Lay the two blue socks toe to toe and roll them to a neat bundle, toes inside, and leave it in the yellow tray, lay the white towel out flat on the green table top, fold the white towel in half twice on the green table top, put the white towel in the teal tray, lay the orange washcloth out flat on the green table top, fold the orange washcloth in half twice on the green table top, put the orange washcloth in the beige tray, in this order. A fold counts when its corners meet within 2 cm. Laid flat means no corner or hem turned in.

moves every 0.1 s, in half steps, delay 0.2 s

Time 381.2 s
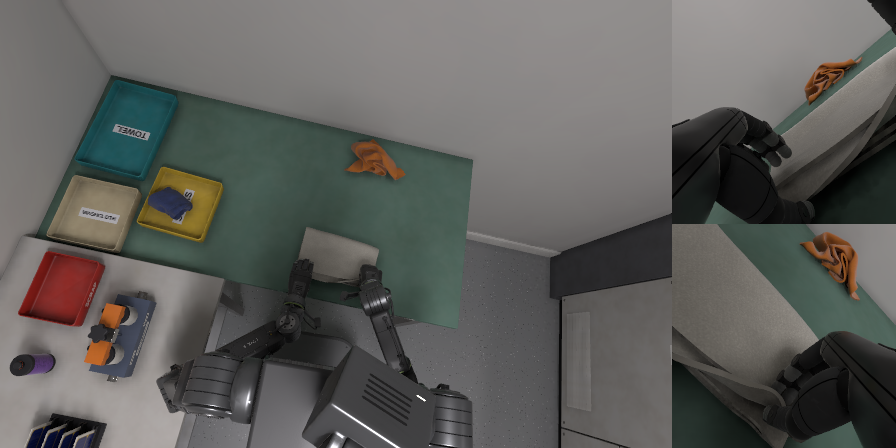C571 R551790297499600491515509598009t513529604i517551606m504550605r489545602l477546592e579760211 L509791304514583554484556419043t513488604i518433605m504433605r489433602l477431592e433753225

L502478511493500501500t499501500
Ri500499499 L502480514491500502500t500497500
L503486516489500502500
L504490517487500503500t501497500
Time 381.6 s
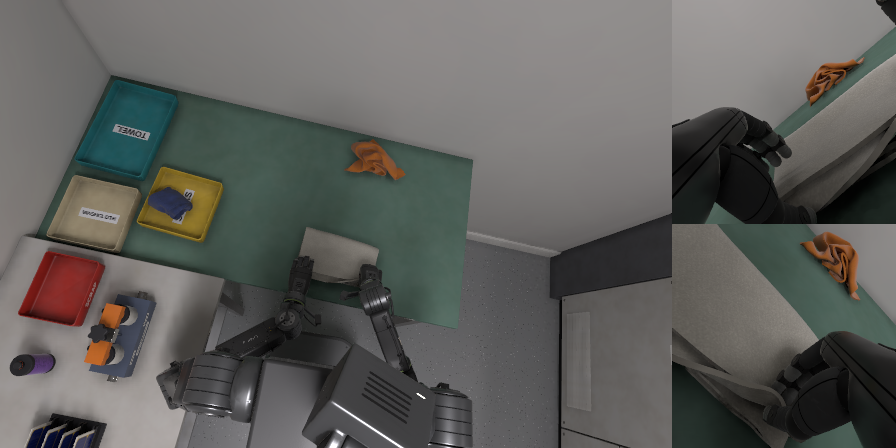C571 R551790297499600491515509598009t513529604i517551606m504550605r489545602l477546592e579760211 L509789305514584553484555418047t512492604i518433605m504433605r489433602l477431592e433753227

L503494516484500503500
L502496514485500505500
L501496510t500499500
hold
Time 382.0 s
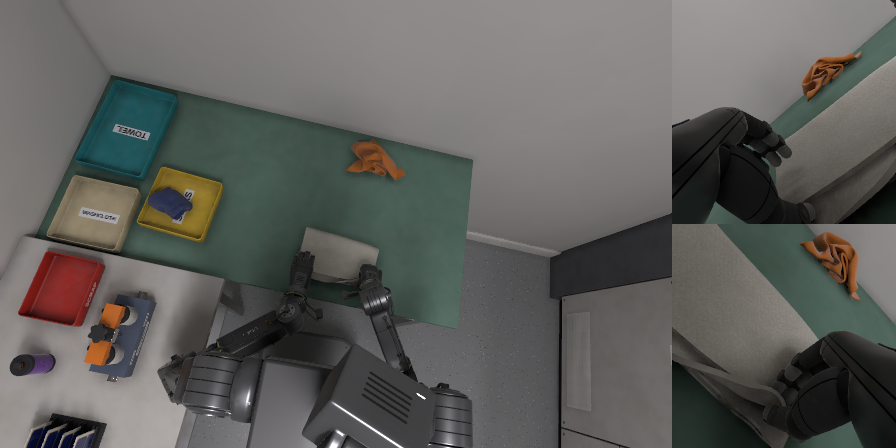C571 R551790297499600491515509598009t513529604i517550605m504550605r489545602l477546592e579760211 L510787308513587547483549414044t513489604i518433605m504433605r489433602l477431592e433753231

L501498502497502500500
hold
L500498497
hold
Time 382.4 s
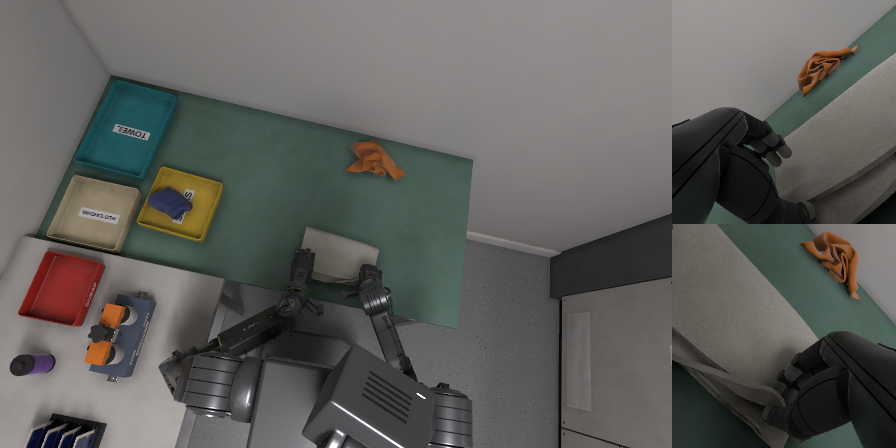C571 R551790297499600491515509598009t513529604i517550605m504550605r489545602l477546592e579760211 L510787310512589543482545412043t513489604i518433605m504433605r489433602l477431592e434754233

Rt500503500i500498500m500499500
Rt501509497i500495499m500497499 L499494490
Rt501516494i500491497m500496498 L498490483
Rt502520492i500489496m500494498r500499500l500499500 L496490477
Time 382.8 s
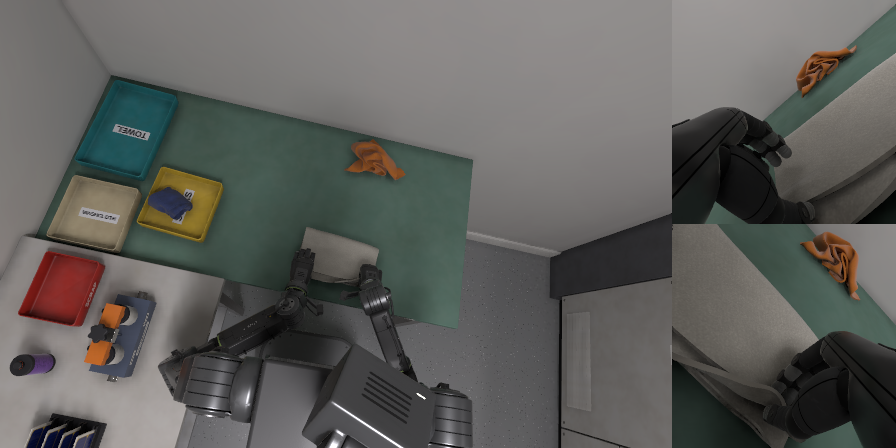C571 R551790297499600491515509598008t513530604i517550605m504550605r489545602l477546592e579760211 L510787309512590543482544412043t513489604i518433605m504433605r489433602l477431592e433753234

Rm500495498 L496492477
L498496476502498499500
R502498499i499489496r500499499 L498500476504500499500
Rm500494498l500499500 L498502476504500499500
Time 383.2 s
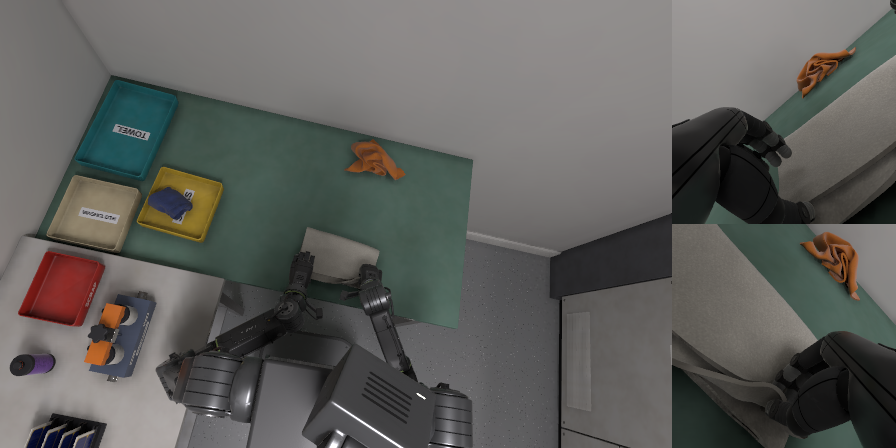C571 R551790297499600491515509598003t513534603i518549605m503549605r489545603l477546592e579760211 L509785306512590543482544412043t513489604i518433605m504433605r489433602l477431592e432753232

R500498500r500499500e492502499 L498504476504500499500
R500498500 L497506479504500499500
Rt501518492r500499500 L498508483
Ri498488496e490500498 L498512489504500499500
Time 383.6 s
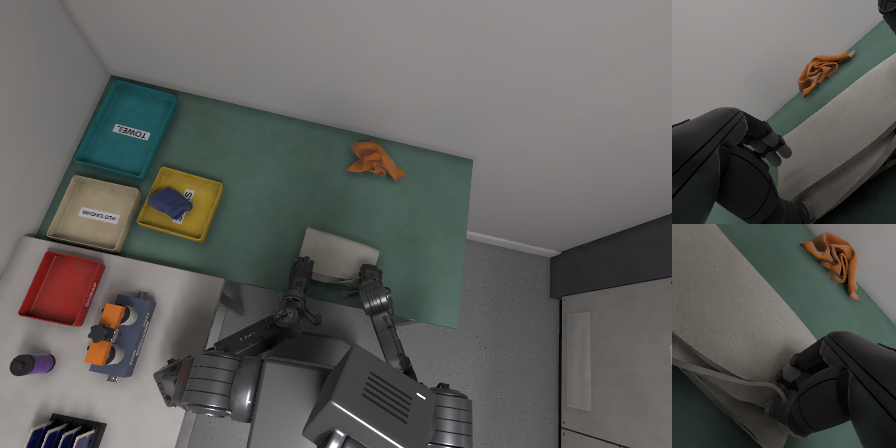C571 R551790298498600491515509598002t514534604i519549605m503549605r489544602l477545592e579760211 L509786303513589545483546413043t513489604i518433605m504433605r489433602l477431592e432752228

R500496500 L500514494
R500494500504498499500 L500516497504500499500
R500492500508498501500m501494497r501499500 L499516498506500500500
R501490502511498501500l500499500 L500514500
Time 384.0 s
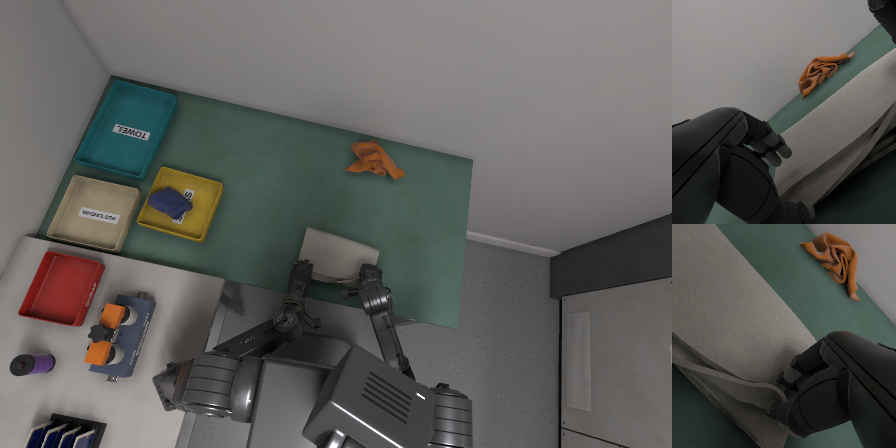C571 R551790298499600491515509598002t513534604i517549605m503548605r489544602l477545592e578760211 L509788301513588546483548414043t513489604i518433605m504433605r489433602l477431592e431752226

R501486504514498501500 L500510500504500499500
R501482504514498501500
R502478506514498501500 L500502500
R504476507514498501500
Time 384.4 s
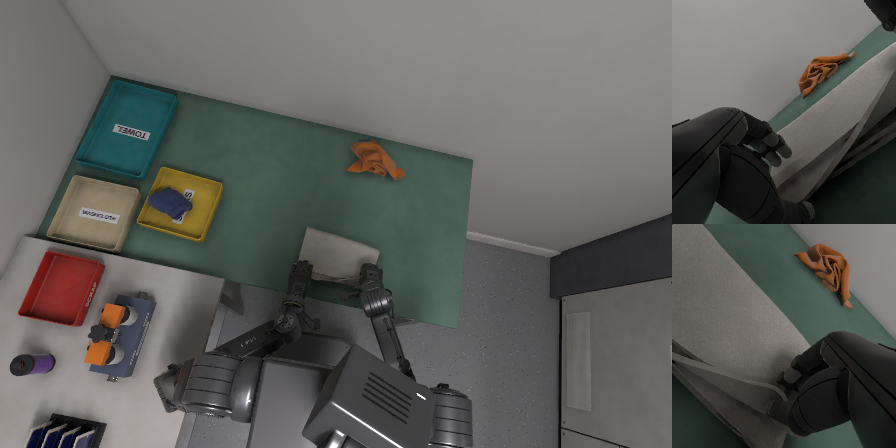C571 R551788299498600497514503599002t513534604i517549606m504548605r490543602l477544592e578760209 L509790302513586549483550415043t513489604i518433605m504433605r489433602l477431592e432752225

R502474509514498501500 L500500500
R503470510515498503500t502518492
R503470510515500503500
R502468511514500501500
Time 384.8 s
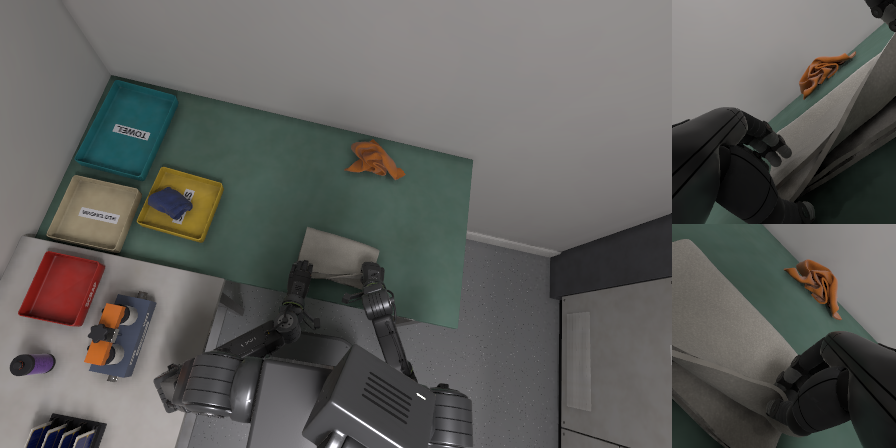C571 R552784300498600505513495599002t513534604i517549606m504548605r490543602l477544592e579760208 L509790302514586549483551415043t513489604i518433605m504433605r489433602l477431592e432752225

R502468511514498501500 L502500499
R502476509
hold
R501494502503500500500 L500498500
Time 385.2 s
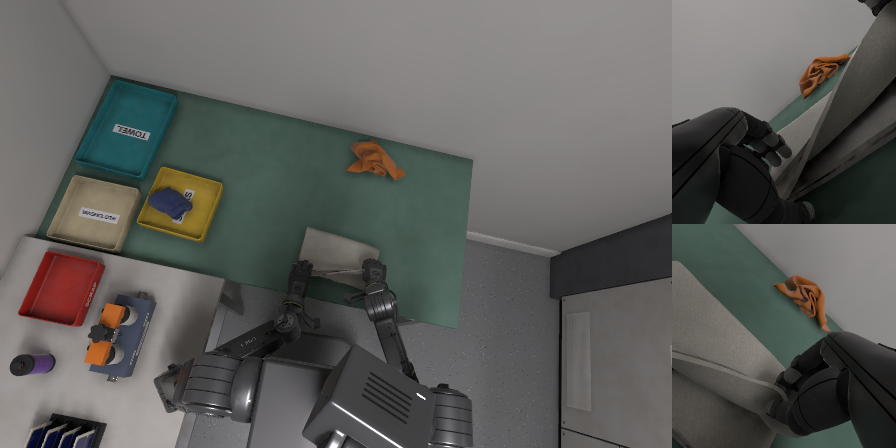C571 R552780302497599513512488599002t513534603i517549606m504548605r490543602l477544592e580759208 L509790302514586549483551415043t513489604i518433605m504433605r489433602l477431592e432752225

L500498500
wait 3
L504496502
L510492505
L512490511
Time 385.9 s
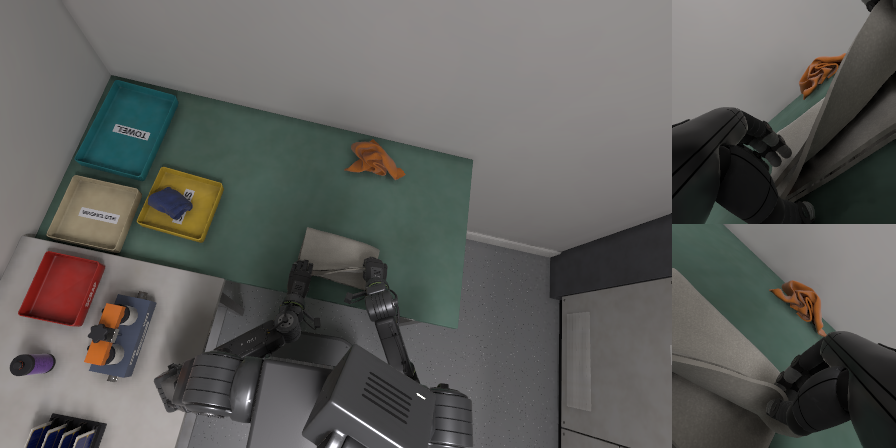C571 R552778303497599514512486598002t513534603i517549606m504549605r490543602l477544592e581759208 L509790302514586549483551415043t513489604i518433605m504433605r489433602l477431592e432753225

L512490514
L507492518
L504494520499500498500e503502521
L503496521496500498500
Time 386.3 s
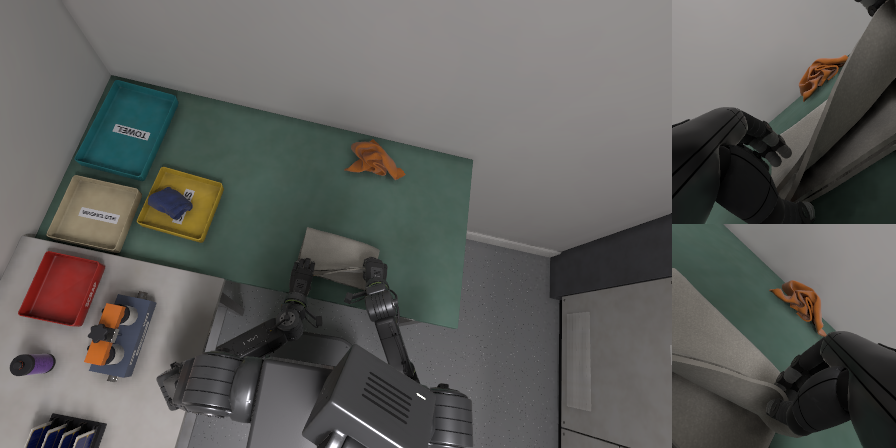C571 R552778303497599514512486598002t513534603i517549606m504549605r490543602l477544592e581759208 L510789303514586549483551415043t513489604i518433605m504433605r489433602l477431592e434753227

L503496521496500498500
L501494520489500499500
L503494519479502500500
L502492517473504499500
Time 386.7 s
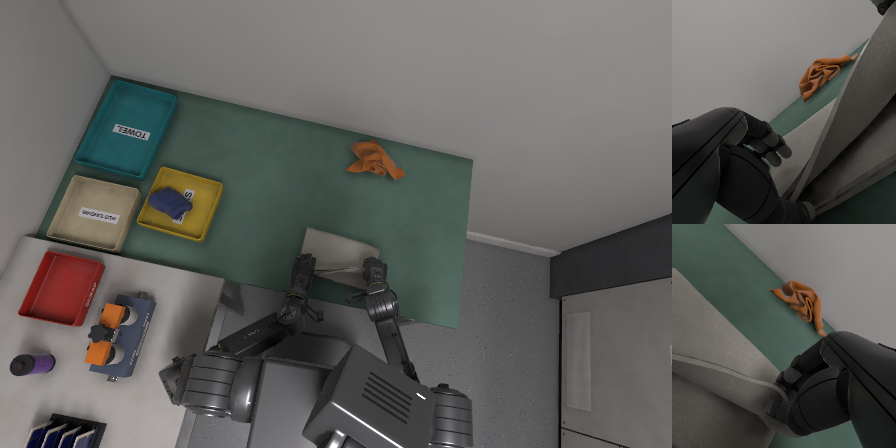C571 R552778303497599514512486598002t513534603i517549606m504549605r490543602l477544592e581759208 L511788307514587548483549415043t513489604i518433605m504433605r489433602l477431592e434754230

L502494514469506500500
L501494510464508502500
L501496507461508504500
L502496506459510504500
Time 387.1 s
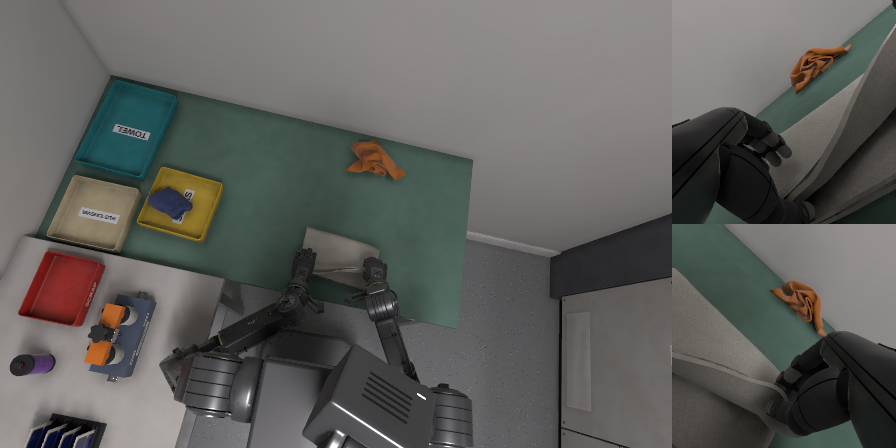C571 R552779303497599514512486598002t513534603i517549606m504549605r490543602l477544592e581759208 L511788310515592536482538409043t513489604i518433605m504433605r489433602l477431592e434753236

L504496505459510504500
L504496502459510504500e498486565
L504496502459510504500
L504496502456510504500
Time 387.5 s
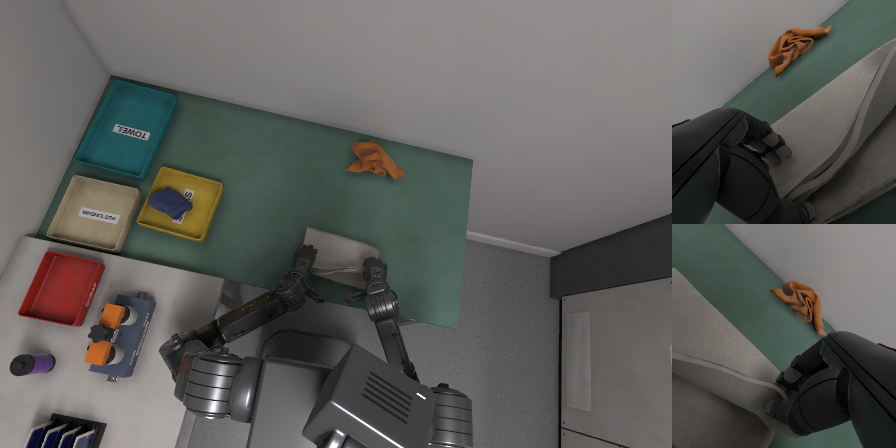C571 R552779303497599514512486598002t513534603i517549606m504549605r490543602l477544592e581759208 L512788311514598515477517404043t513489604i518433605m504433605r489433602l477431592e433752245

L504496502459510504500
L504496502470508502500
hold
L500498500493502501500
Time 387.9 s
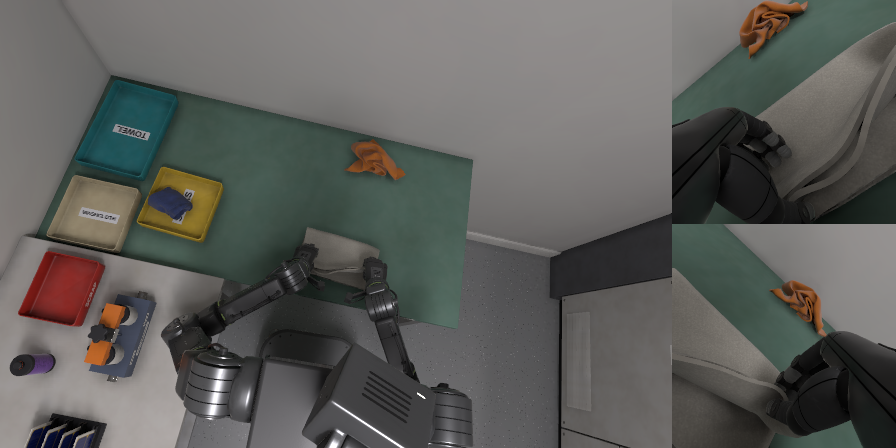C571 R552779303497599514512486598002t513534603i517549606m504549605r490543602l477544592e580759208 L512788310512599491472494404043t513489604i518433605m504433605r489433602l477431592e434750254

L499498498
hold
hold
Lt500497500i500503500m500503500r500503500l500504500
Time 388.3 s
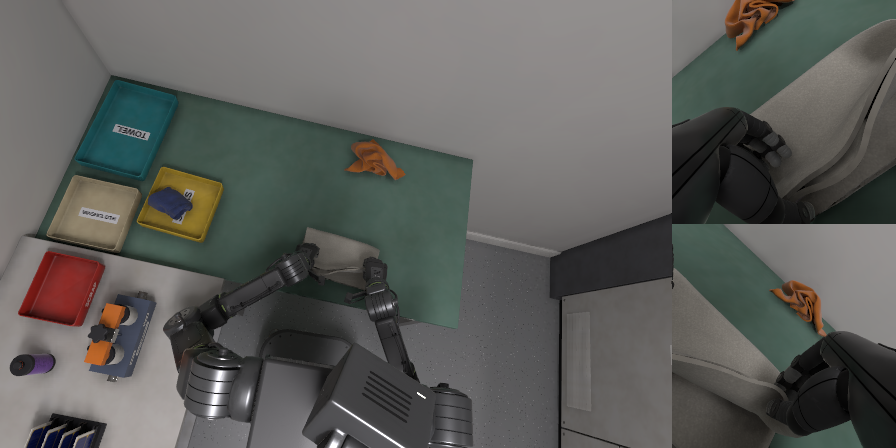C571 R552778303497599514512486598002t513534603i517549606m504549605r490543602l477544592e581759208 L512788310511598483470487405043t513489604i518433605m504433605r489433602l477431592e435749257

L502500499498500501500t500495500i500505500m500505500r500505500l500506500
Lt500495500i500505500m500505500r500505500l500506500
L501500502496500501500t500496500i500505500m500505500r500505500l500506500
Lt500496500i500506500m500505500r500506500l500506500
L500500500496502501500t500496500i500506500m500505500r500506500l500505500
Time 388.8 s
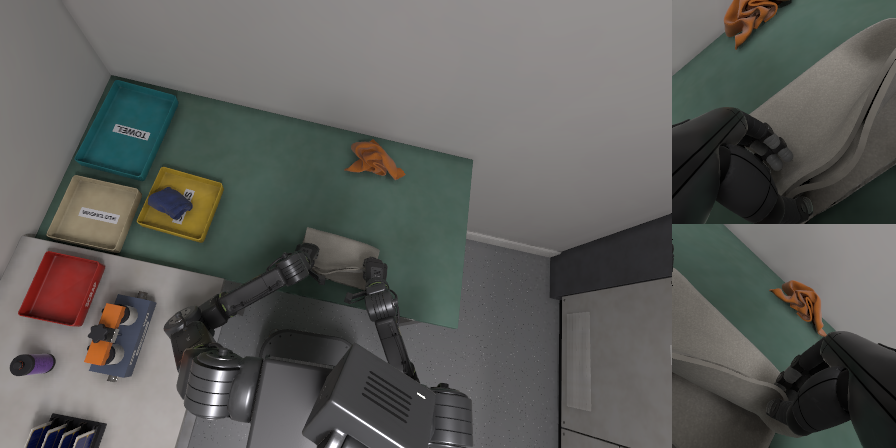C571 R552779303497599514512486598002t513534603i517549606m504549605r490543602l477544592e581759208 L512788311511598483470486406034t513484604i517438605m504438605r489437602l477437592e435750257

Lt500496500i500506500m500505500r500506500l500505500
Lt500496500i500506500m500505500r500506500l500505500
L500500500497500500500t500496500i500506500m500505500r500506500l500505500
L500500500496500501500t500495500i500506500m500505500r500506500l500505500
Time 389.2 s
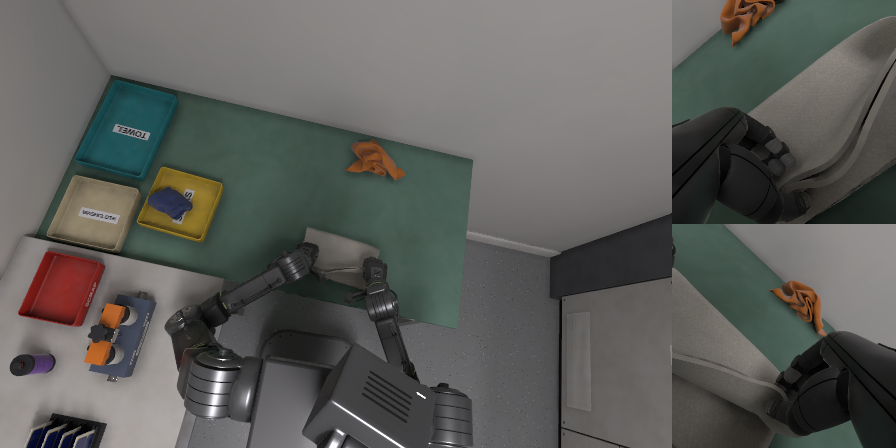C571 R552779303497599514512486598002t513534603i517549606m504549605r490543602l477544592e581759208 L512788311510598480470484406023t513480604i517445606m504444605r489445603l476444592e436749258

Lt500495500i500506500m500505500r500506500l500505500
L500500500496500501500t500495500i500506500m500505500r500506500l501505500
Lt500495500i500506500m500505500r500506499l501505500
Lt500495500i500507499m500506500r500506499l500505500
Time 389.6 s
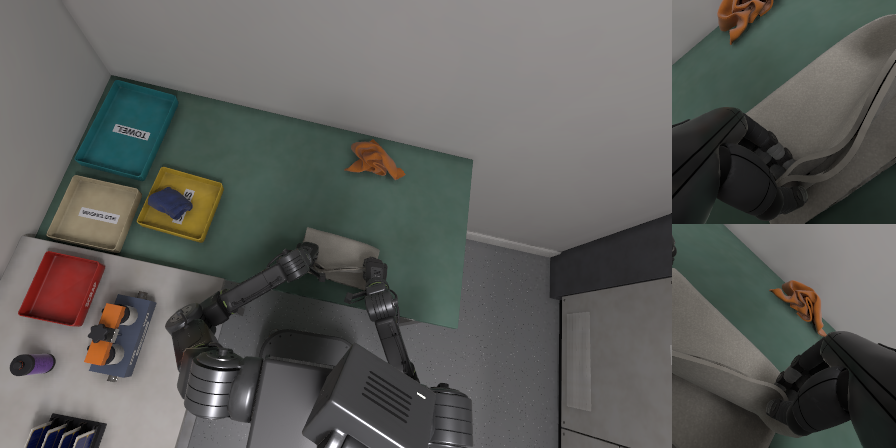C571 R552779303497599514512486598002t513534603i517549606m504549605r490543602l477544592e581759208 L512788311510597478470482406011t513475605i517452606m504450606r489452603l476450592e436749259

L500500497498500501500t500494500i500507498m500506500r500506500l500505500
Lt500493499i500507498m500506499r500505500l500505500
Lt500496499m500507499l500505500
Lt500492498i499504499m500503499
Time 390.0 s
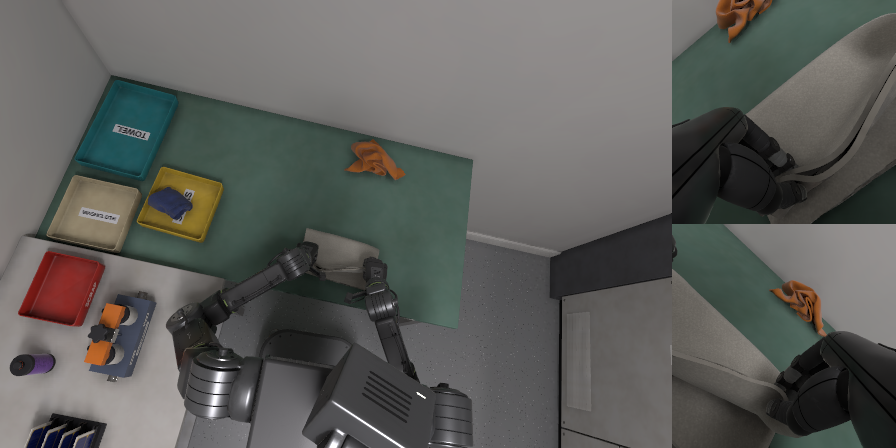C571 R552779303497599514512486598002t513534603i517549606m504549605r490543602l477544592e581759208 L512788311509597477470481407005t513473606i518456606m503455606r489459603l477456592e436749259

Lt500486497i499506498m500504498
Lt501482495i499508497m500504497
Lt501480494i499510496m501505497
L502498499t502474490i498514494m501508496
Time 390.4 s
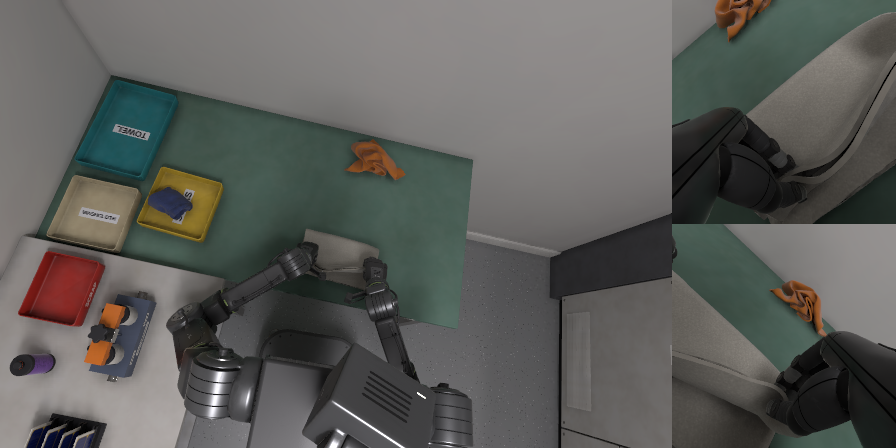C571 R552779303497599514512486598002t513534603i517549606m504549605r490543602l477544592e581759208 L512788311509597477470480407003t513473606i518457606m503457607r489460603l477460592e436749259

L500496500t502473489i498515494
hold
L500494500502500499500e492490512
R500496500503500500500 L499490498510498499500m501508496e481486511
R500494503506500498500 L497484500520496499500
R500492506509500498500 L495476504530494498500
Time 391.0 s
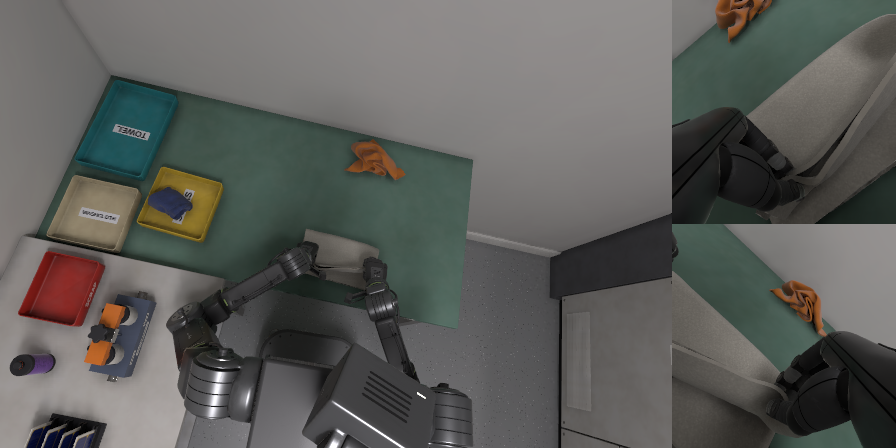C571 R552779303497599514512486598002t513534603i517549606m504549605r490543602l477544592e581759208 L512788311509597477470481407002t511472606i514457605m503457606r489460603l477460592e436749260

R501490510509500498500 L495468507534492497500
R502486511509500498500 L494460511534490497500
R502486514510500497500e509500513 L493456514534490497500i502515494
R502484517510502497500 L494454518534490497500e499508477
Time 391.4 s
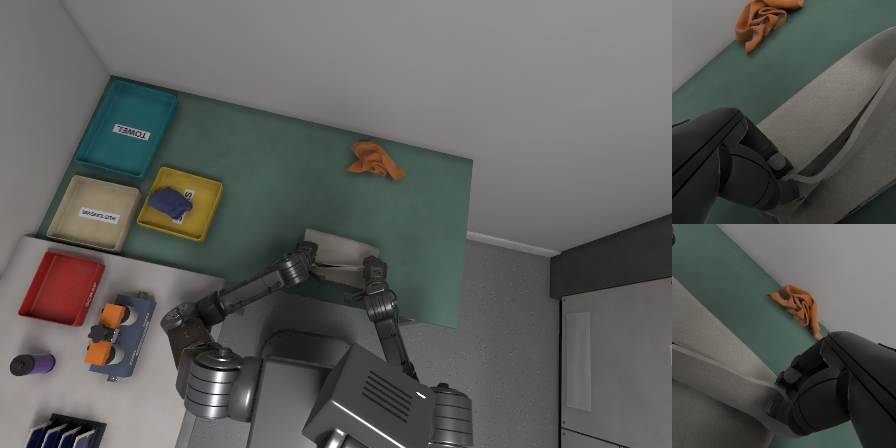C571 R552778304498598518512483598002t513534603i517549606m504549605r490543602l477544592e580759208 L512785312510599490472493404002t512471606i514457605m504457606r489460603l477460592e433748259

R501484520511502498500 L496456520536492498500
R503482521517500498500 L497460524538492499500
R504480523524500498500 L498462528541492499500
R505476527530500495500i500487495 L499464533543492498500
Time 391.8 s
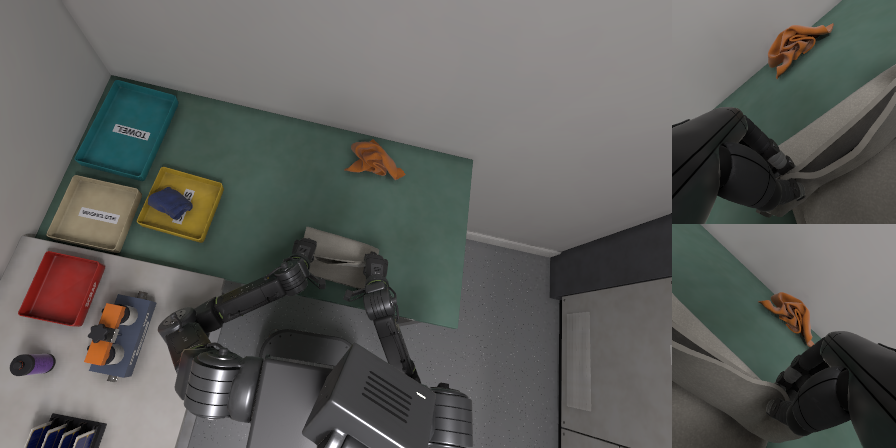C571 R553775307499597523512477597002t513535603i517549606m504549605r490543602l477544592e581759209 L511778316512599509477512403002t512471606i517457606m504457607r489460603l477460592e432749256

R505474530533502495500e514498501 L500464534543494498500
R505472530533502495500 L502464533543494498500
R505470527534502497500 L502462527543494498500
R504464520539502496500 L503458521544494496500
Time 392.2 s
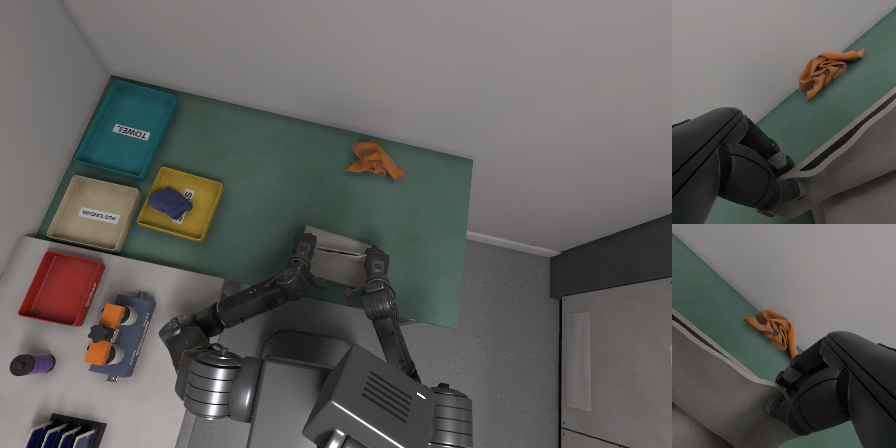C571 R553772312501593537512464592002t513535603i518549606m504549605r490543602l477544592e582759209 L511772322512594532482534408002t512471605i517456606m504457607r489460603l477460592e433750253

R503460513541502496500 L502454517544496493500
R501454507546502495500 L501450510546496492500e499504480
R501450504546502495500e489498472 L500446506547498491500
R501446502547502494500e499498477 L500444503547498491500
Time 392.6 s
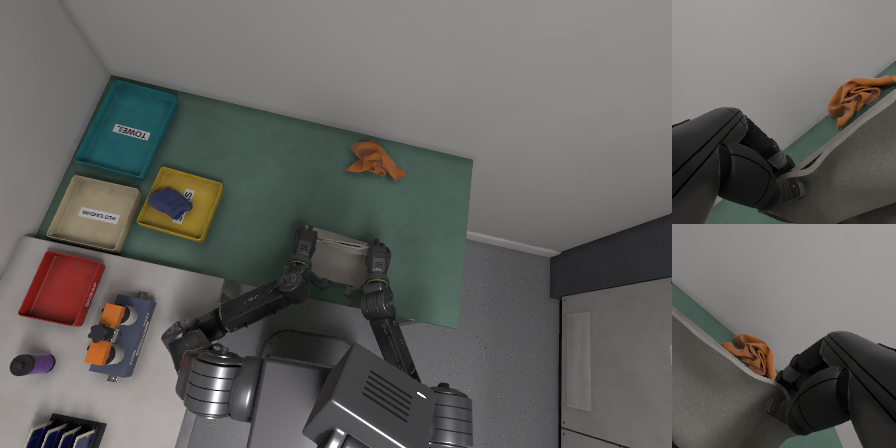C571 R554766317504584554512446583001t514535603i518550606m504549605r490543602l477544592e582759208 L511765326513584553485554417002t512470605i517456606m504456607r489460603l477460592e434751250

R502444499547500494500e506496482 L500444497547500491500
R501444492546500495500e503496479 L499446490545498491500
R497446481543500495500e494496471 L497448479543498492500
R494448468543502495500e498494467 L494448466543498492500
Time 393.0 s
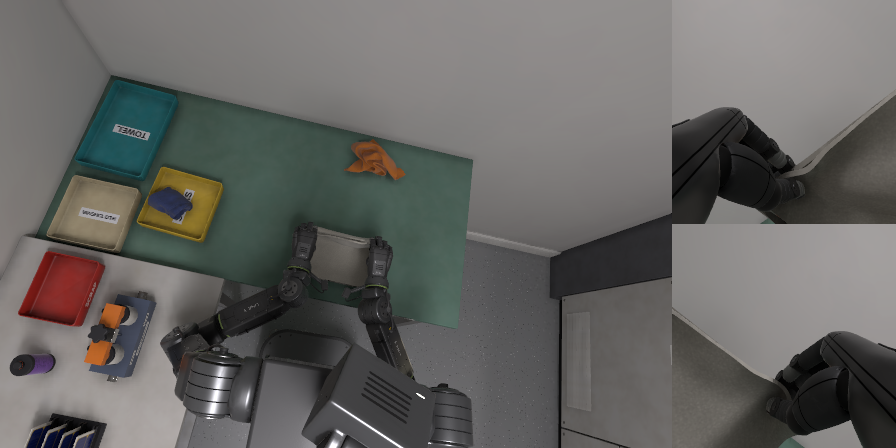C571 R554757319507568573510426567001t514536603i518550606m504549606r490543602l477544592e581759204 L511756328516567572489574434001t513470605i517456606m504456607r489460603l477460592e433752247

R492450457543502495500 L493450456543498492500
R491452450543502495500 L493452448543500492500
R493456448543500495500 L493456446542500493500
R494458450539500496500 L494460447536500493500
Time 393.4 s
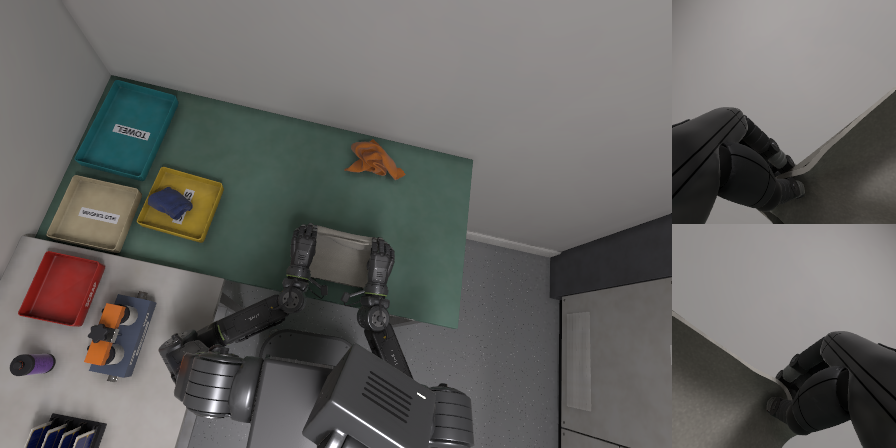C571 R554748316510549587508413548001t514536603i518550606m504549606r490543602l477544592e581758199 L511747324518548586494588453001t513470605i517456606m504456607r489460603l477460592e433752243

R495460454533500498500 L494464453529498494500
R496462456527500498500 L493466456525498495500
R498466457524500498500 L492468454525498495500
R496470459523500499500 L492472454523500496500
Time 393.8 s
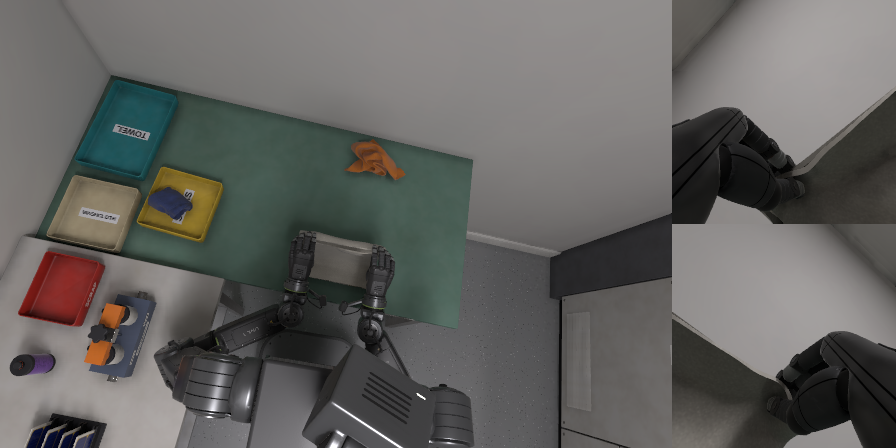C571 R552741308511530595506405529001t514536603i518550606m504549606r490543602l477544592e586756196 L510740316519529594497596471001t513470605i517456606m504456607r489460603l477460592e430752239

R496476461520500499500 L493476458520500496500
R498484473516500500500 L495484470515500495500
R500490484 L497490484509500498500
hold
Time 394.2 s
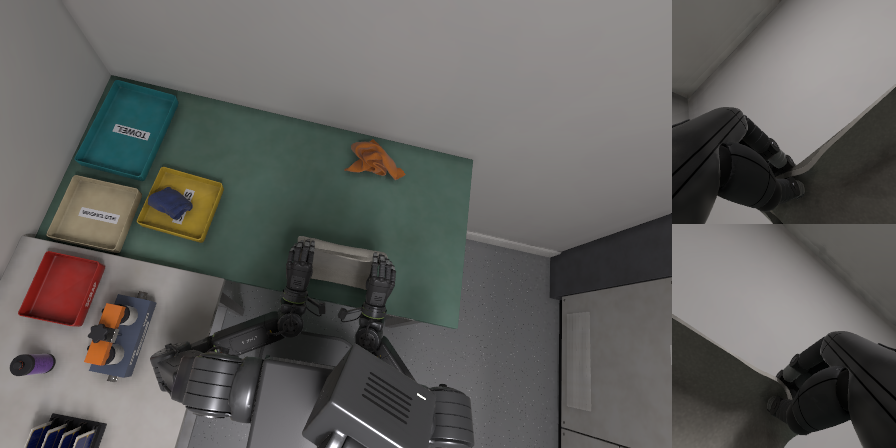C571 R552736302511518598505402518001t514537603i518551606m504549606r490543602l477544592e591754195 L509735309519517597499599483001t513470605i517456606m504456607r489460603l477460592e428751237

L499498498
hold
hold
hold
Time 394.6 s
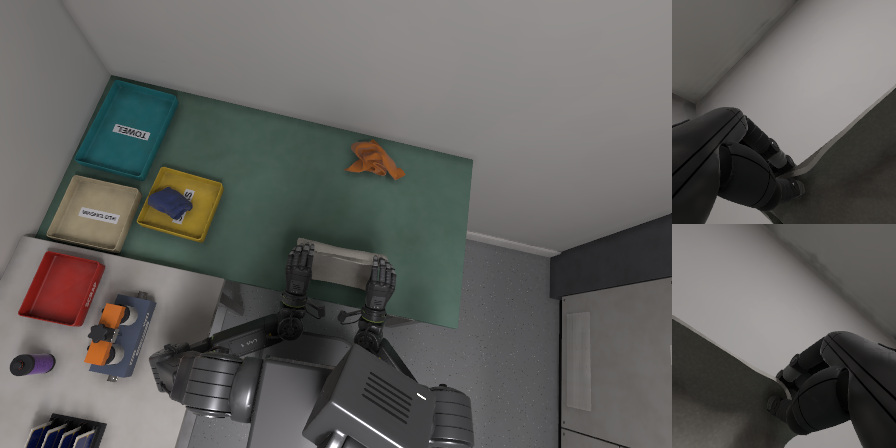C571 R551735301511514598505401514001t514537602i518551606m504549606r490543602l477544592e592754195 L508733307520513597500599486001t513470605i517456606m504456607r489460603l477460592e428750236

hold
R500498497502502499500 L499498498502500499500
R499490496507502499500 L499490496507500499500
R499482493514502498500 L498484494513500497500
R499482493519500497500 L498482494519498497500
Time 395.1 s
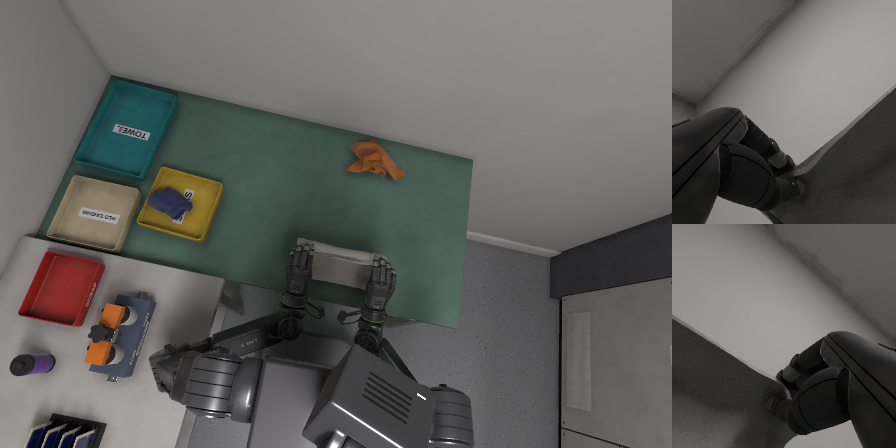C571 R551734300511514598504401513001t514537602i518551606m504549606r490543602l477544592e592754195 L508733307520513597501599487001t513470605i517456606m504456607r489460603l477460592e428750236

R500486494519500497500 L500488497520498496500
R501496504 L502496506
R504506517 L504504517507500499500
R507518536500500500500 L504516536500500500500
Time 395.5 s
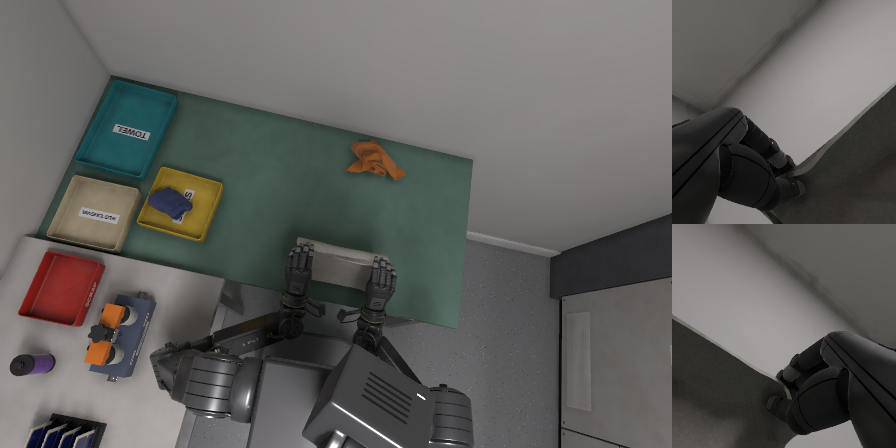C571 R551732300512505599503400504001t514537602i519551606m504549606r490543602l477544592e594754197 L508731307519504598502600496001t513470605i517456606m504456607r489460603l477460592e428751238

R510528555e489512536 L504528554497500500500
R512540569496500501500 L507540570496500501500
R512546579496500501500 L511548580496500501500
R512550582496500501500 L512550585496500501500
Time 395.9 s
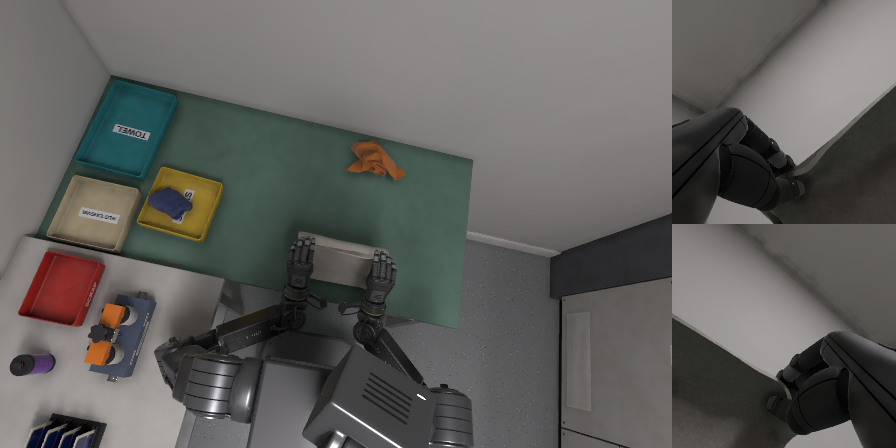C571 R552735306512503599503400503001t514537602i519551606m504550606r490543602l477544592e593755201 L509734313519503598503600497001t513470605i517456606m504456607r489460603l477460592e430751241

R512550582493500501500 L511550586493500501500
R511550580489500502500 L511548583489500502500
R511550580483500502500 L511548583484500503500
R511554583480500501500 L513550586480502504500
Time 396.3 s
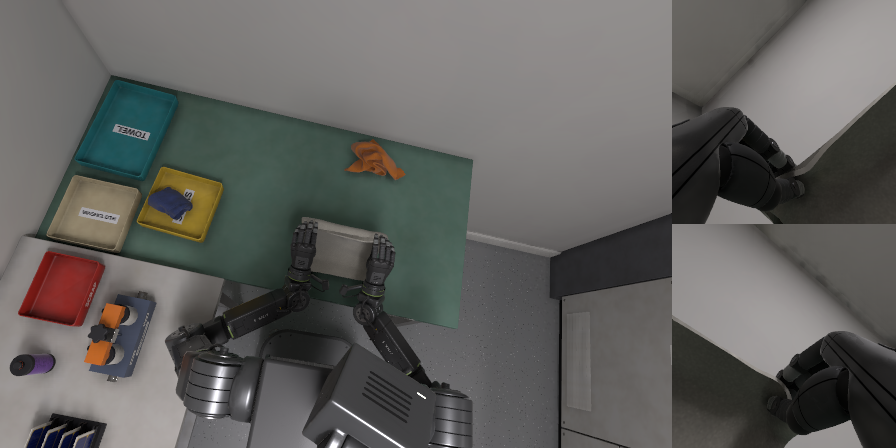C571 R554743319512506599503400506001t514537602i519551606m504550606r490543602l477544592e591757211 L511742326519505598502600494001t513470605i517456606m504456607r489460603l477460592e435753247

R512558587479500503500 L513556589477502504500
R511560586477498504500e474502556 L513558589477500504500
R512560579476498502500 L512558582477500504500
R512556563476498502500 L511556567477500504500
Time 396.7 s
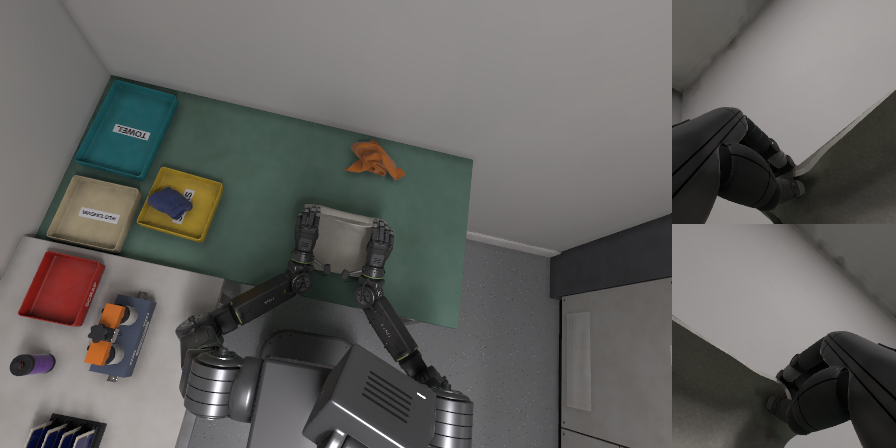C571 R556752333512516598505401515001t514537602i518551606m504549606r490543602l477544592e589758221 L513751340519515597500599484001t513470605i517456606m504456607r489460603l477460592e441753254

R511552546476500502500 L508552549477502504500
R505546527474500504500 L505548527475502505500
R502542511471500504500 L502544511473502505500
R500538500471498504500e490504488 L499540498471500506500
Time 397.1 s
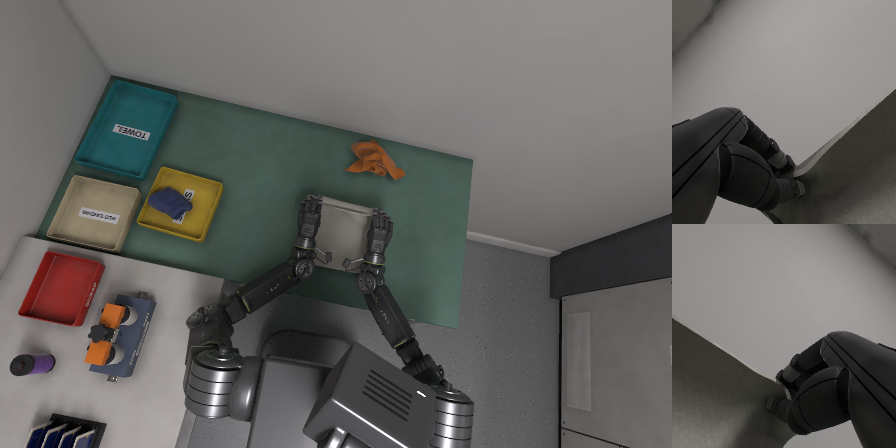C571 R558762343511528595506404528001t514536603i518551606m504549606r490543602l477544592e586758228 L515760351519527594498596473001t513470605i517456606m504456607r489460603l477460592e447753260

R499536493471498504500e495502485 L498536491470500505500
R498532489471498504500 L498532489470500505500
R498528486471500504500e497504481 L497528484471502506500
R496522477474500504500e503502479 L498522476475502505500
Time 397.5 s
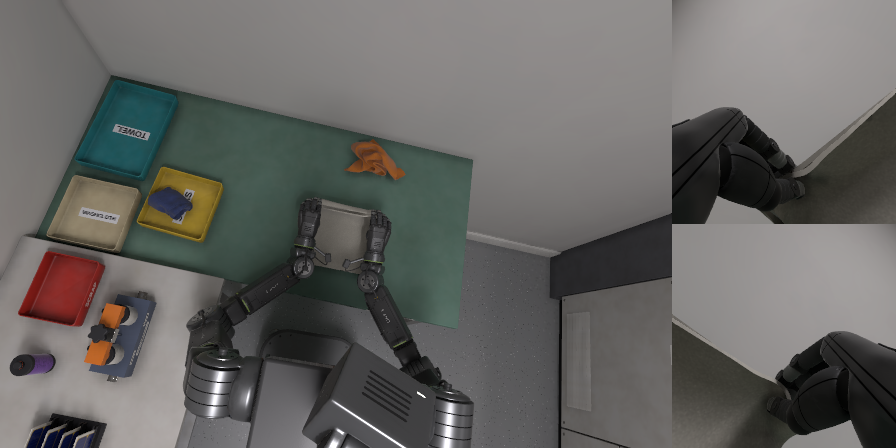C571 R558769344509543590508410542001t514536603i518550606m504549606r490543602l477544592e584758227 L515767352519542589495591458001t513470605i517456606m504456607r489460603l477460592e447754258

R494518466477500501500 L496520464478502505500
R492514451480498501500 L492516451481500503500
R493510440483498502500 L490514440483500504500
R492512433483498502500e492504436 L489512433484500503500
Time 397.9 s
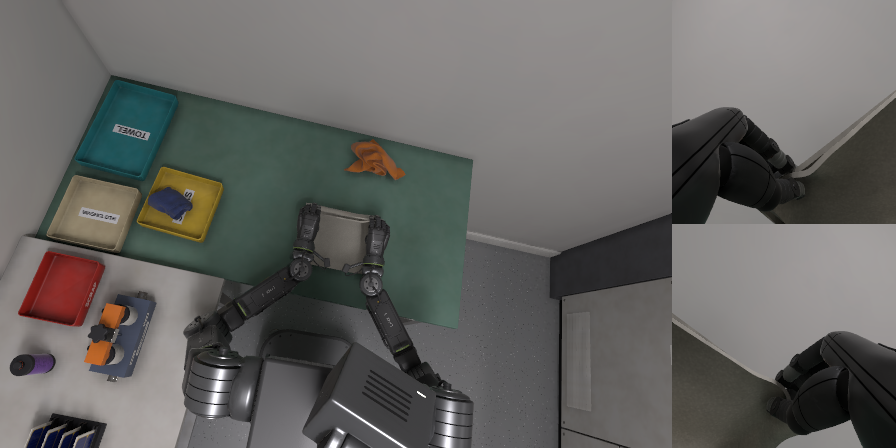C571 R557773340508555583509417555001t514536603i518550606m504549605r490543602l477544592e584759223 L515771348518555582492584446002t513470605i517456606m504456607r489460603l477460592e446754254

R493514430486500502500 L490512430484500503500
R492514433489500502500 L489514433489500502500
R493516437491500502500 L491518437491500502500
R493516440 L490518440494500502500
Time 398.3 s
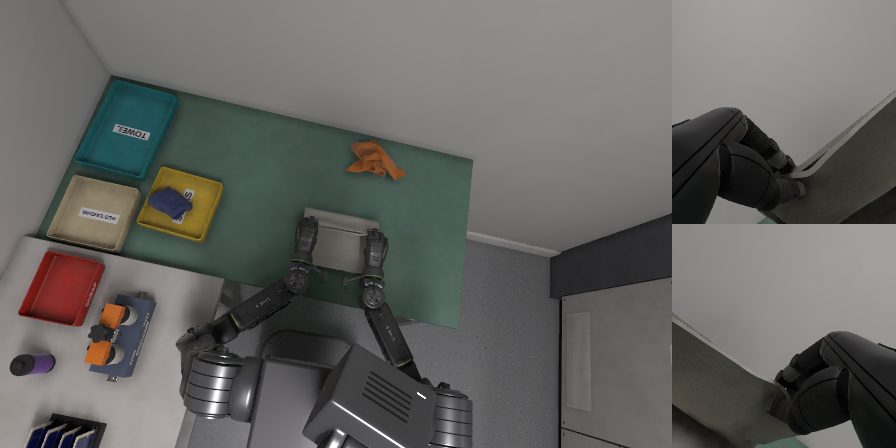C571 R556775329507563577509422562001t514536603i518550606m504549605r490543602l477544592e583759214 L513774337517562577490578438002t513471605i517457606m504456607r489460603l477460592e442755247

R494518441494500500500 L490518443496500501500
R493518443 L491518444496500501500
R493518446497500500500 L493520446e481494472
R493514461497500500500 L495514460497500500500
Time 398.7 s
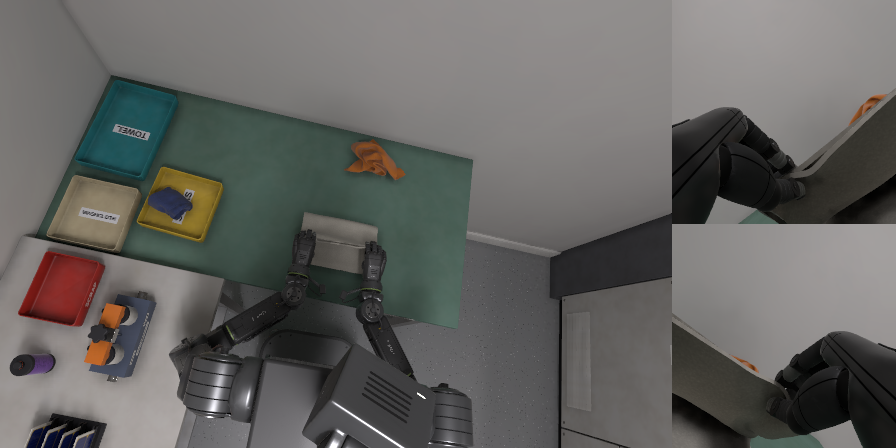C571 R554778319507566575510425565001t514536603i518550606m504549605r490543602l477544592e583759205 L511777328516565574490576436002t513471605i517457606m504456607r489460603l477460592e438755241

R496508477
hold
hold
L499500498
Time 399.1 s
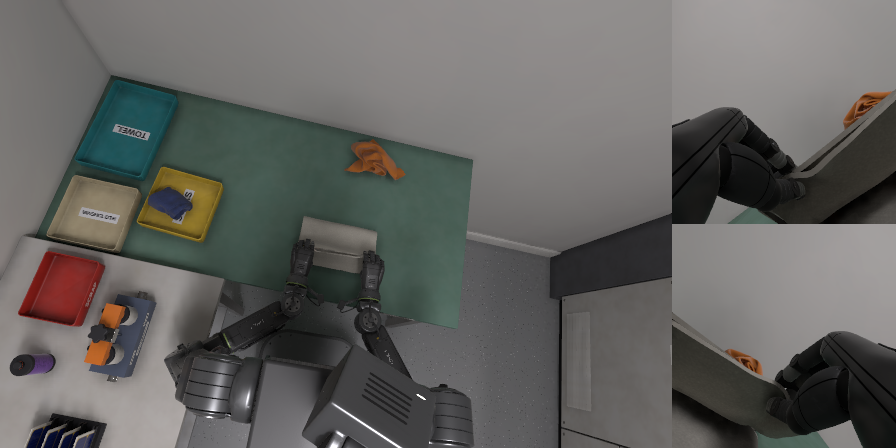C571 R553780314507567574510426566001t514536603i518550606m504549605r490543602l477544592e583758200 L511779322516566573490575435002t513471605i517457606m504456607r489460603l477460592e436754237

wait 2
R499500493 L498502494
R497500487 L497504490
R496502483 L495508485
R494502481 L495508485
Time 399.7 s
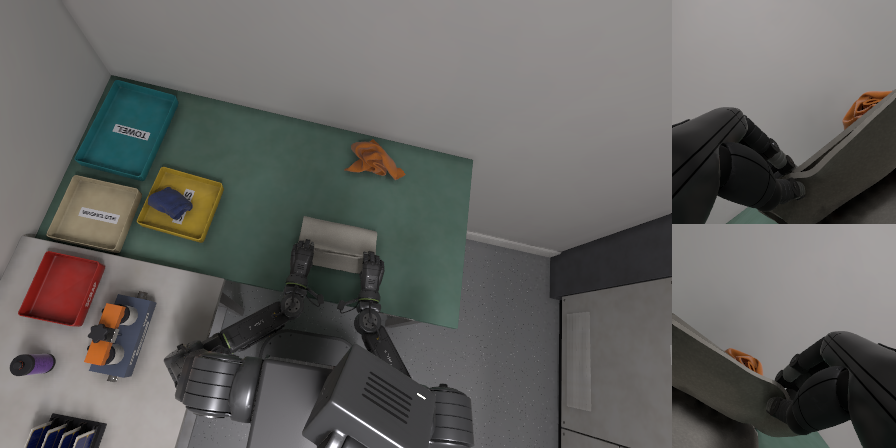C571 R553781313507567574510426566001t514536603i518550606m504549605r490543602l477544592e583757199 L510780321516566573490575434002t513471605i517457606m504456607r489460603l477460592e436754237

R494502481 L494508484
R494500481 L494508484
R494500481 L491508484
R494502481 L491508484
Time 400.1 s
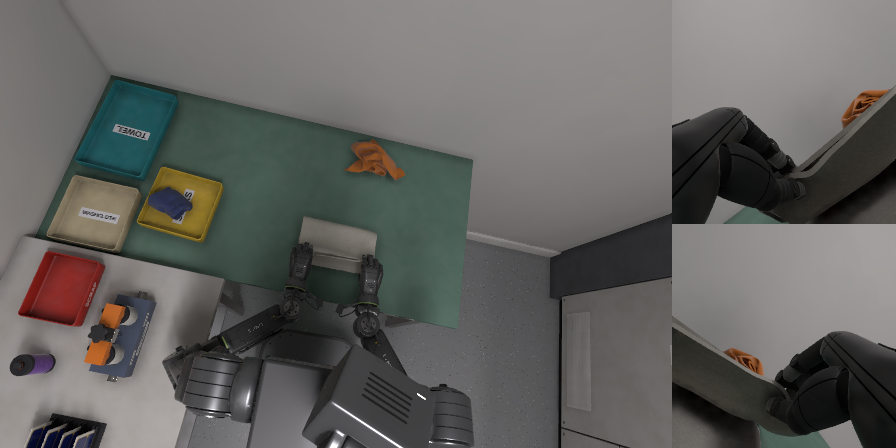C571 R552781311507567574510426566001t514536603i518550606m504549605r490543602l477544592e583757197 L510781319516566573490575435002t513471605i517457606m504456607r489460603l477460592e435754236

R495502485
hold
hold
hold
